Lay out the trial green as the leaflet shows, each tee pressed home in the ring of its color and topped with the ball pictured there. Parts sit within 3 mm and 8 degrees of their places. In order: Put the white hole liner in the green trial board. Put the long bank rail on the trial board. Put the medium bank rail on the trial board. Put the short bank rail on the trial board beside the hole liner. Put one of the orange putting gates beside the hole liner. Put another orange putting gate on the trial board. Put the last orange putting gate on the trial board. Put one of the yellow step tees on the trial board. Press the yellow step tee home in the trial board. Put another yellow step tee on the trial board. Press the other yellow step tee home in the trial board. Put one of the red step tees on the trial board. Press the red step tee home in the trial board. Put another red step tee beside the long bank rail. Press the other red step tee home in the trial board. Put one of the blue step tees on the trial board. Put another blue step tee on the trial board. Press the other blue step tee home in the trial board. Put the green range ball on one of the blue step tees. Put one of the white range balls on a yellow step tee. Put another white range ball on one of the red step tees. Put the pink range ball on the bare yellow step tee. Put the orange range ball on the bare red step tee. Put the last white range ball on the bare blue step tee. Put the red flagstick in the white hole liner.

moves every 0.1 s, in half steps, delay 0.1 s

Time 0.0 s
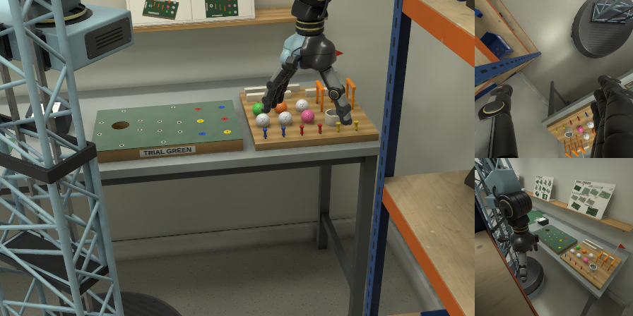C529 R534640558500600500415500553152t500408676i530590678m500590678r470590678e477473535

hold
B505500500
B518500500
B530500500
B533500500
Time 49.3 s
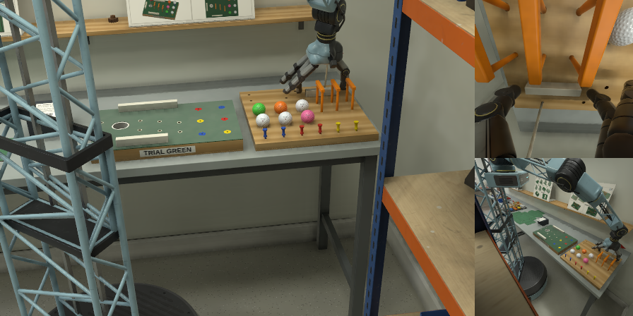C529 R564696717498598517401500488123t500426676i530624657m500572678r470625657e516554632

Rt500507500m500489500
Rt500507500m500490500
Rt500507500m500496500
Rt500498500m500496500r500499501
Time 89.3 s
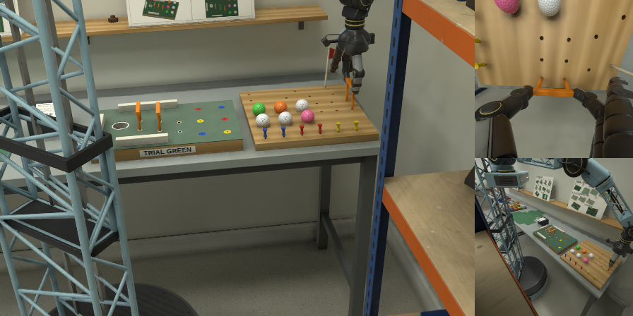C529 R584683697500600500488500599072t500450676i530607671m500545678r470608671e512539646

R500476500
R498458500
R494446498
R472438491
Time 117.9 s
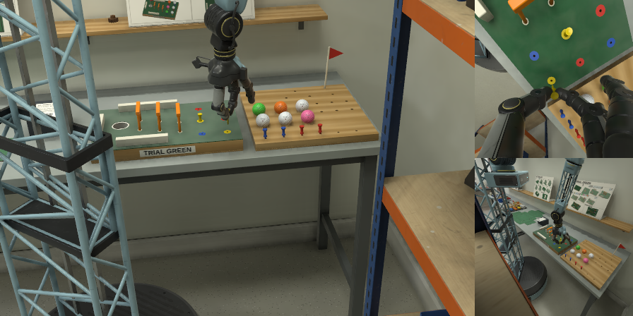C529 R486682647500599512547490587003t500486675i530594676m500512677r470595676e513501639

R498510502498500498500
R498510502
R498510502
R500510500
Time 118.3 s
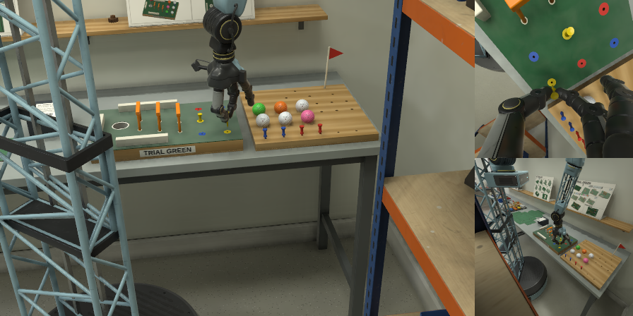C529 R485685647501599511547490587003t500486675i530594676m500512677r470595676e513504641

R500510498
R498510500
R498510500
R500510500
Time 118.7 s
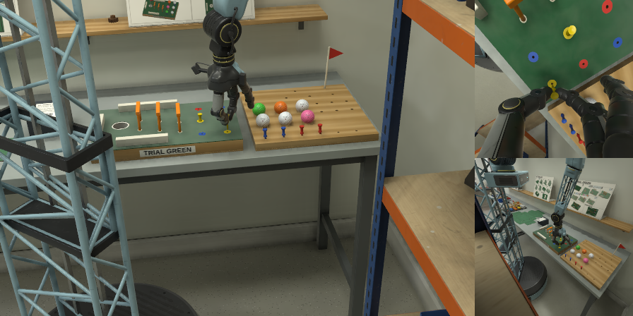C529 R485687647501599511547490588003t500486675i530594676m500512677r470595676e513506642

R500510500
R500510502
R500510502
R500510500
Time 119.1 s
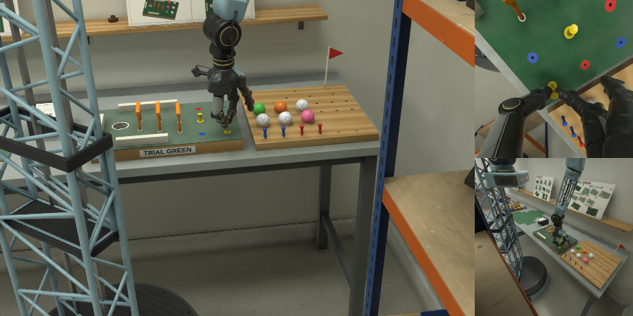C529 R485689647501599511547490588003t500486675i530594676m500512677r470595676e513508642

R500510498
R500510500
R500510500
R500510500
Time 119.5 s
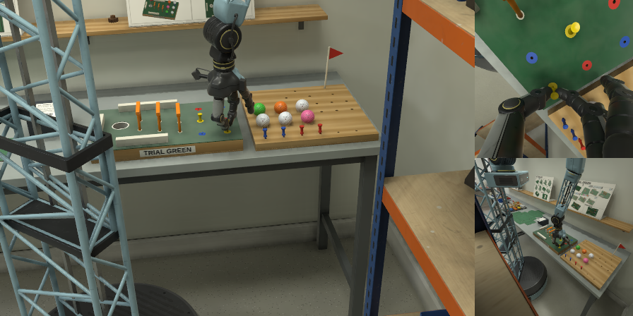C529 R485691647501599511547490588003t500486675i530594676m500512677r470595676e513511642

R500508500
hold
R500502500
hold
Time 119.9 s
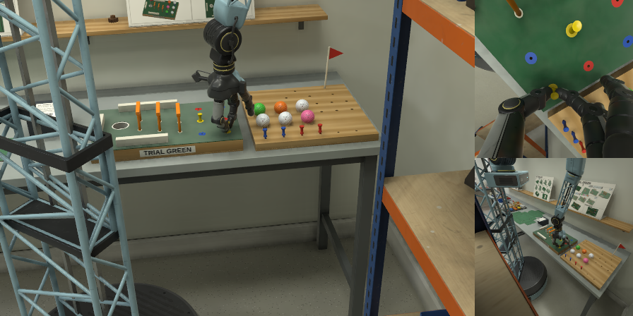C529 R485693647501599511547490588003t500486675i530594676m500512677r470595676e513512642

hold
Rt500504499m500494498
R500502500t500499500m500499500
Rm500501500
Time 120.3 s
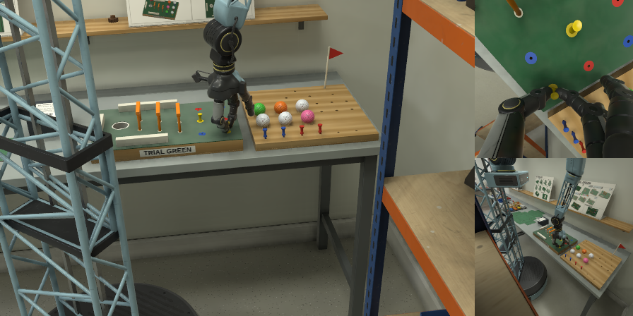C529 R485693647501599511547490588004t500486676i530594676m500513678r470595676e513512642

hold
Rt500499499m500501499
Rt500499500
Rt500495500i500502499m500505500r500502499
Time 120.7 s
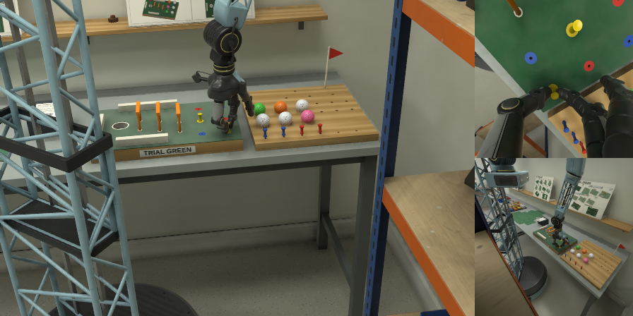C529 R485693647501599511547490588007t500484675i530594676m500514677r470595676e513512642

R500498500t500491500i500515492m500508500r500515492
R500488500i500517491r500517491
R500476500t500495500i500521488r500519488
R500466502i500517488m500502501r500515489
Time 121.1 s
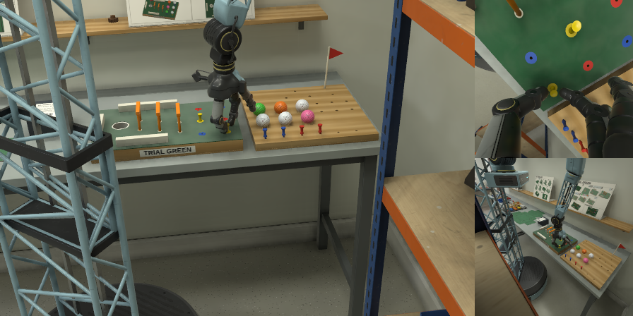C529 R486692647501599511547490588021t500477675i530608669m500521677r470609669e513511642

R502466504i500512491r500512490
R506472512r500508493
R511482520r500505496
R513494524i500504496
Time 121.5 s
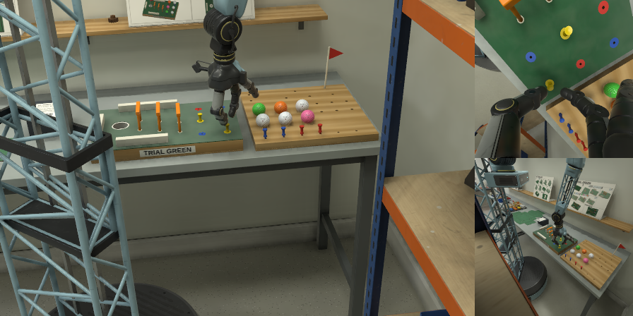C529 R487685649501599511547490587023t500476675i530622659m500523678r470624658e512503643

R511506524
R508514516
R502518506i500504496
R500514498
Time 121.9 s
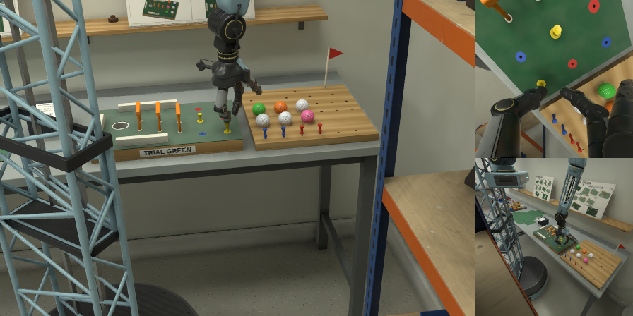C529 R488687653500599511547490588023t500476675i530621660m500523678r470625657e511505645

R500506498
Rt500498501
hold
R502502500
R504494500t500497502
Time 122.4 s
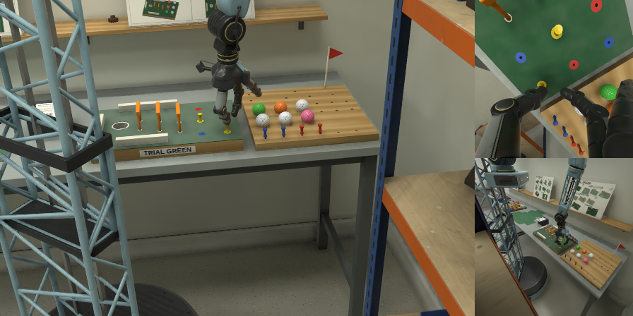C529 R488688653500599510548491587022t500477675i530622660m500523678r470625657e511505645

R508484498
R528474497
R550470495t500501500
R578476494500506500500
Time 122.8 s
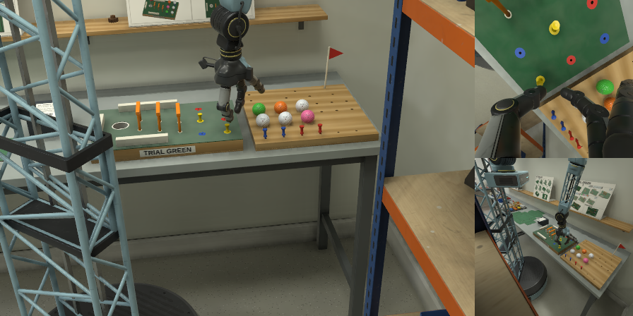C529 R494683652501599511547490588025t500474677i530622660m500523678r470625657e511500642

R596484493498512500500
R604490491498516498500
R604494491498516498500
R604498491498514498500
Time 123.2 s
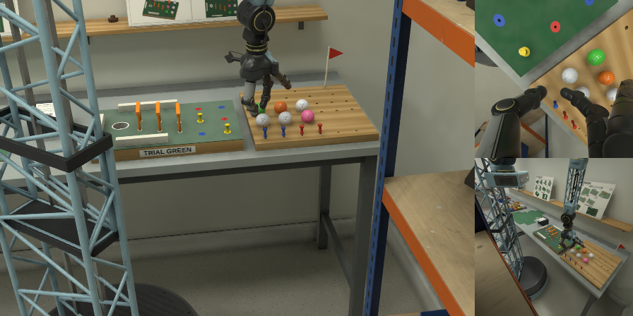C529 R514681651502600509556491583024t500475676i530622660m500523678r470625657e514496634

R606500491498514498500
R606502493498516498500
R604504493496516498500
R604508493496514496500
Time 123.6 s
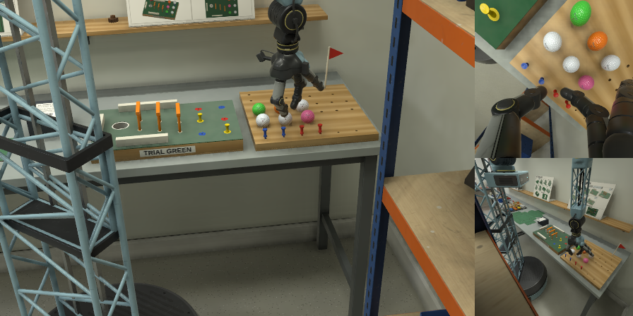C529 R536681649504600507564492576024t500475676i530622660m500523678r470625657e517498630

R598516493498512496500
R576528494
R552536493
R526534499
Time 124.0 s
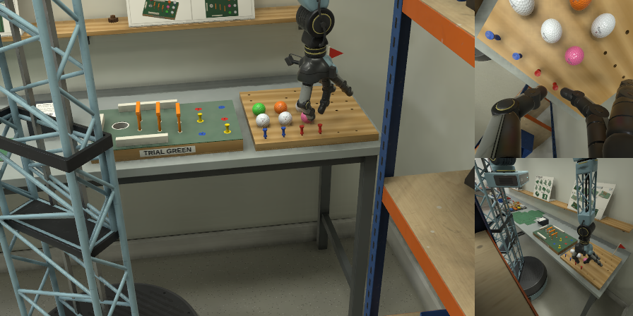C529 R553686647505600506568492573024t500475676i530622660m500523678r470625657e519507628

R508526500
R500514500
hold
hold
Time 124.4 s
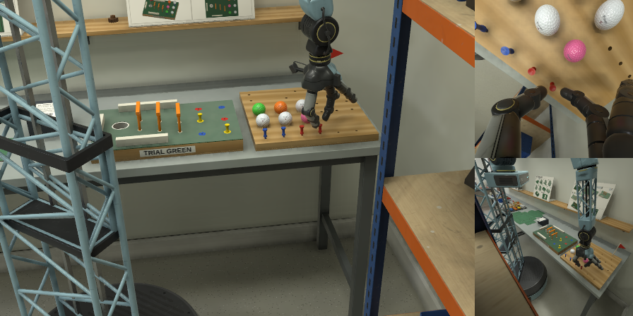C529 R554690647506600506568492573024t500475676i530622660m500523678r470625657e520510628

hold
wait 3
R498506500
R498514500
R498524500
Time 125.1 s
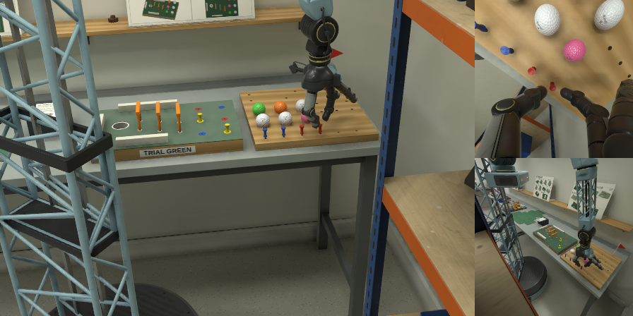C529 R554690647506600506568492573024t500475676i530622660m500523678r470625657e520511628

R498530502t500503500i500503497m500498500
R498528502t500506500m500494500
R500518500t500506500
Rt500506500m500494500
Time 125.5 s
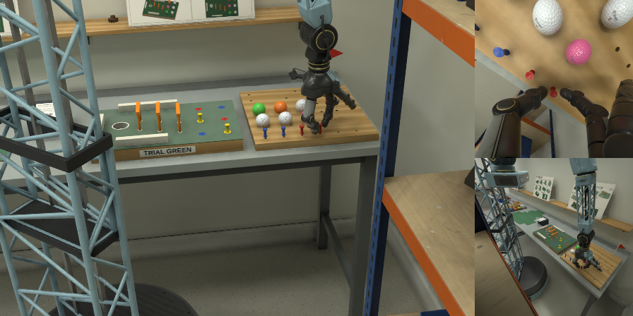C529 R554696648506600506568492573018t500478676i530621660m500519678r470625657e520517628

R500502500t500506500m500494500
R500500500t500506500m500494500
Rt500506500m500494500
Rt500502499m500498499
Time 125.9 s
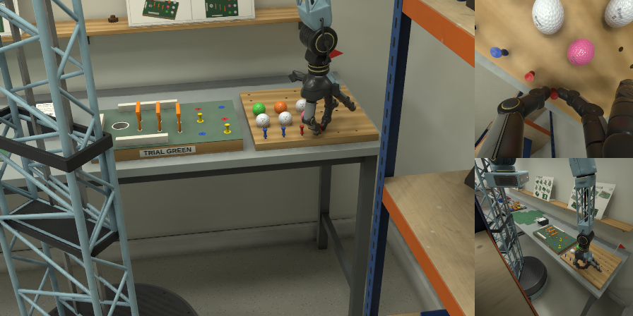C529 R554697648506600506568492573006t500484676i530621660m500514679r470625657e520517628

Rt500504498i500503497m500493497r500498501
Rt500507497i500499500m500488495r500493506
Rt500509496i500495504m500486494r500493506
Ri500493505r500492506
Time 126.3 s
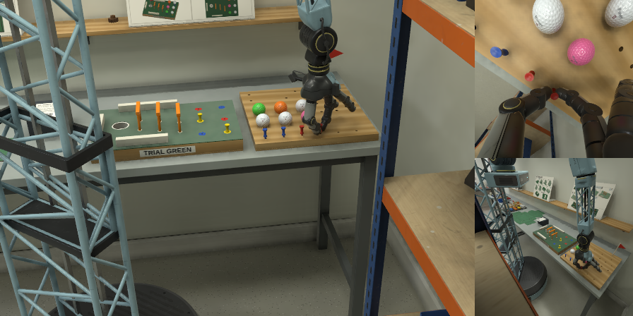C529 R554697648506600506568492573003t500486676i530618663m500512678r470621660e520517628

Rt500509496i500495504m500486494r500492506
R500498500i500497502r500492506
R500488500i500499500r500492505
R500476500r500492505
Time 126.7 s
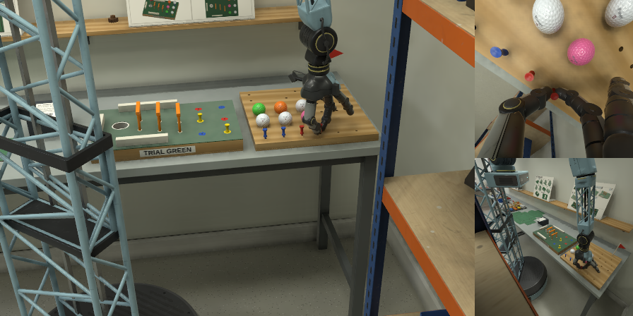C529 R554697648506600506568492573002t500486676i530609669m500512678r470612667e520517628

R496458502i500496502r500492505
R486444504i500493504r500492505
R462434513i500492504r500492504
R433436520
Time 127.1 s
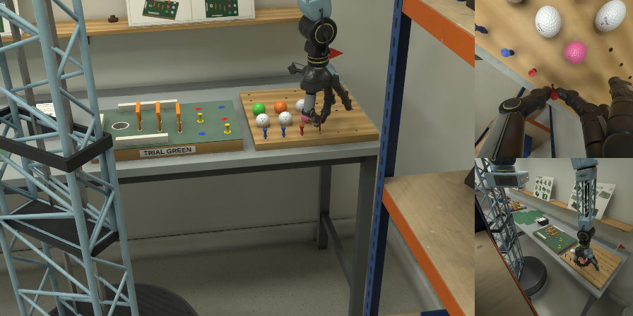C529 R552687648506600506568491573002t500486676i530604672m500512678r470601673e518505629

R411450528500492502500i500495502
R401464529502486502500i500495502r500497501
R395478531502484504500
R393484533502484504500
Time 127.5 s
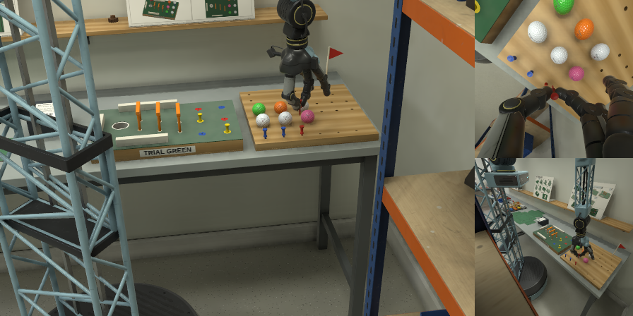C529 R533677654506600507564491577002t500486676i530597675m500512678r470596676e513494635

R393490535502486502500
R393492533502488502500
R391494531502486502500e475492539
R391496531502484502500e475496539
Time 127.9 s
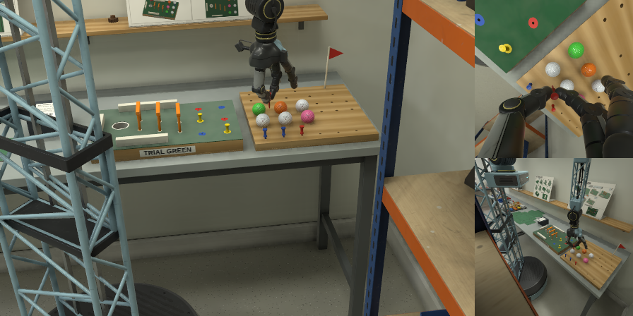C529 R514675660504600509557490582002t500486676i530595676m500512678r470595676e509491642

R393500533502486502500e473502545
R397504533502488504500e469508553
R413518528e473522551
R435528518e481534541
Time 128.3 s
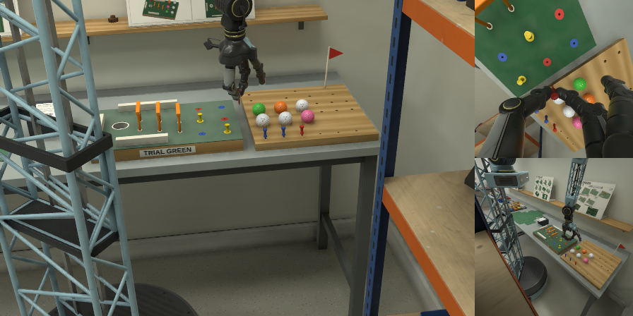C529 R489676667501599511548490587002t500486676i530595676m500512678r470595676e501493655

R466532509
R490526502
R500516498
hold
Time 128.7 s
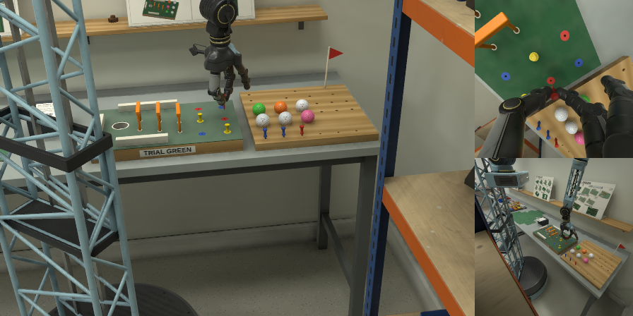C529 R483682669501599511548490587002t500486676i530595676m500512678r470595676e500499658

hold
hold
hold
hold
hold
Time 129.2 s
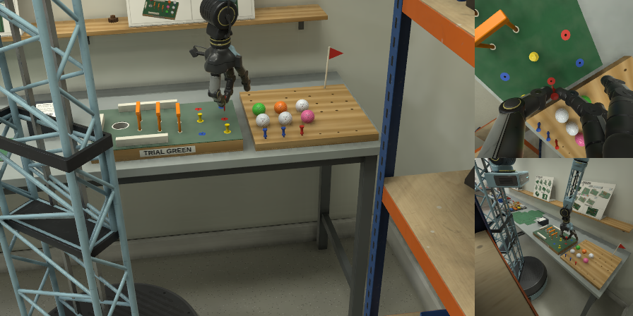C529 R483682669501599511548490587002t500486676i530595676m500512678r470595676e501499658

R500502500
R500506500
R498510500
R498510502502500500500
R498510502
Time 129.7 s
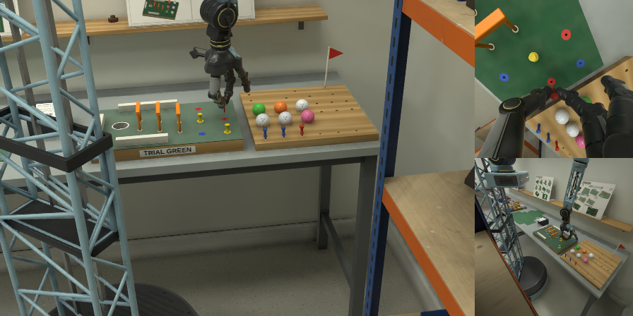C529 R483683669501599511548490587002t500486676i530595676m500512678r470595676e501500658

R498510500
R498510500
R498510500
R500510500
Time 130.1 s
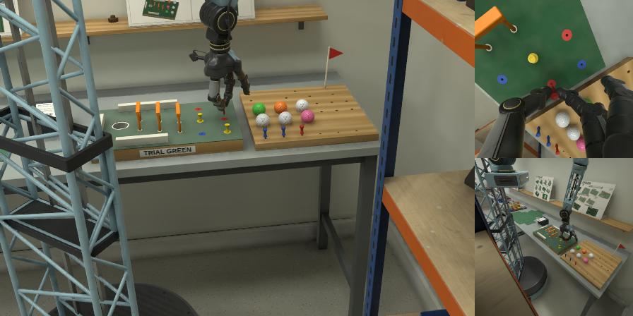C529 R482686669501599512548489587002t500486676i530595676m500512678r470595676e502503658

R500510500
R500512500
R500512498
R500510498
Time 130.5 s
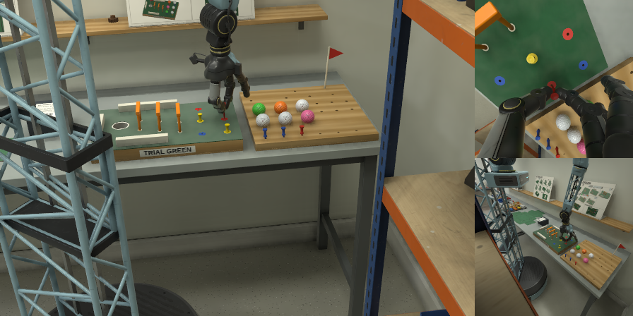C529 R482688669501599512548489587002t500486676i530595676m500512678r470595676e502505658

R500510500
R500510500
R500510500
R502510500
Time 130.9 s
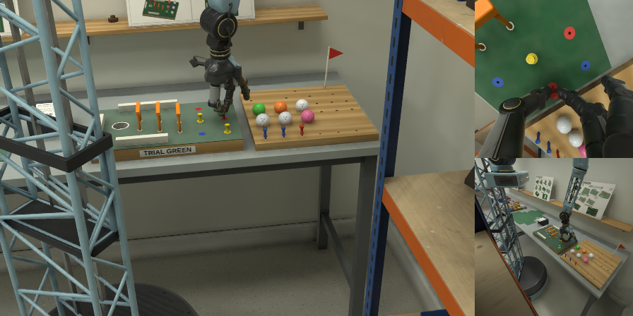C529 R482690669501599512548489587002t500486676i530595676m500512678r470595676e503507658

R500510500
R500510500
R500510500
R500508500
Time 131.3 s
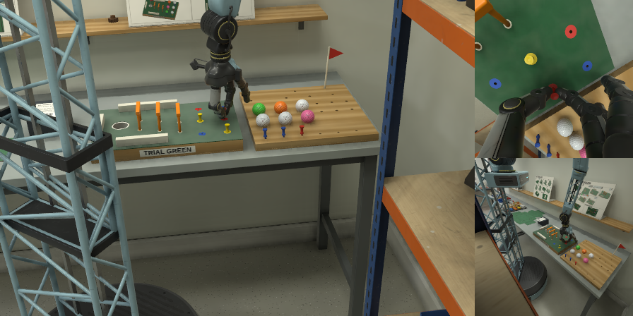C529 R483692669501599512548489587002t500486676i530595676m500512678r470595676e503510659

hold
hold
R500500500
hold
Rt500504499m500492497
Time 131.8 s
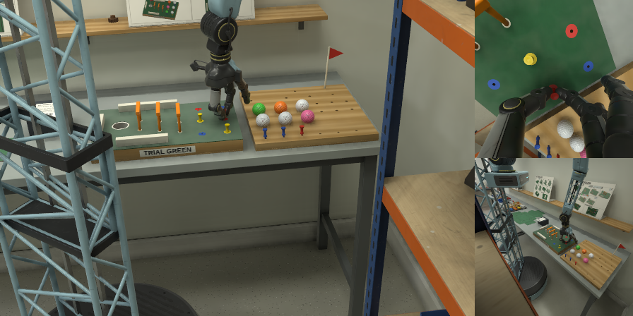C529 R483693669501599512548489587002t500486676i530595676m500512678r470595676e503510659

R500502500t500499500m500499500
Rm500501500
hold
Rt500499500m500501500
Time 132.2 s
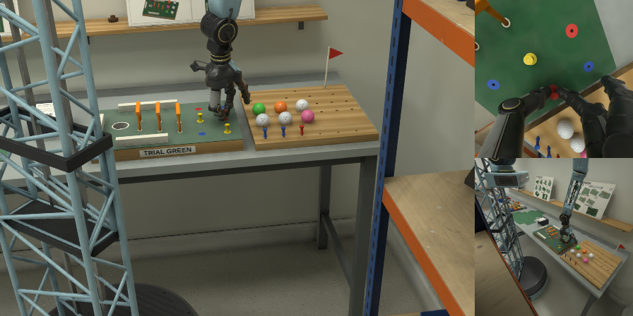C529 R483693669501599512548489587006t500484676i530595676m500514679r470595676e503510659

hold
Rt500495499i500502499m500505499r500502499
Rt500490499i500514492m500508499r500515492
R500492500i500517491m500508500r500517491
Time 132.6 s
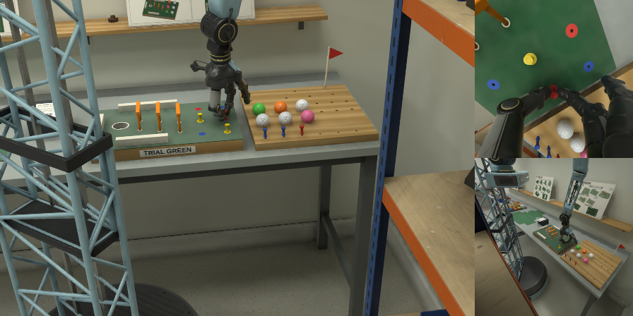C529 R483693669501599512548489587011t500482676i530596675m500516678r470596675e503510659

R500480500t500494500i500516490m500505500r500516490
R500470500t500498500i500514491r500515489
R502466502i500512491r500513490
R506470508i500509493
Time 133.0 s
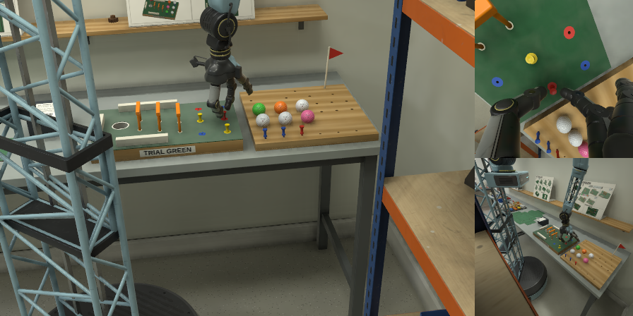C529 R483688669501599512548489587024t500475675i530620661m500522678r470620661e502505658

R510476516r500505496
R511488522i500503497
R515498524
R511510518i500501499
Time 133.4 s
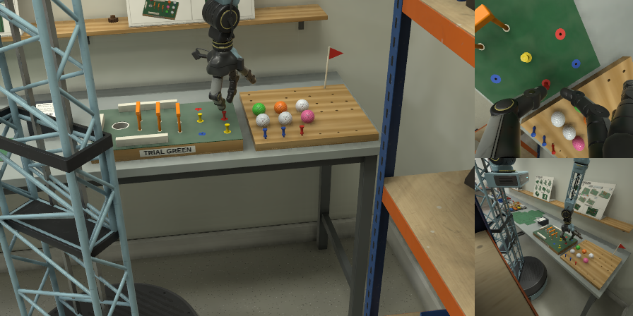C529 R485685673501599512548489587024t500475675i530624658m500522678r470624657e501502659

R506518508
R502518502
hold
R500504500t500500501
